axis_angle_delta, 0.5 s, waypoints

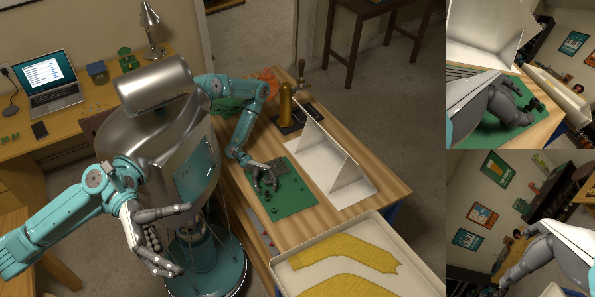R 408 -357 641, 93 37 0, 35 -89 -29, 96, tips 15 -12 123, 21 106 124, 4 106 125. L 300 193 44, 57 -76 -30, -80 -60 0, 30, tips 15 -15 125, 15 -76 126, 6 -44 74. Base. Camera 695 -556 1223, -42 54 -73, 85 51 -11

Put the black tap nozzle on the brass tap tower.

left position: 1.4 -1.9 -0.7; gripper: 2.0; thumb: 0.0 -0.8 -0.1; index: 0.0 0.7 -0.1; middle: 0.1 0.0 0.0
base: 0.0 0.0 0.0
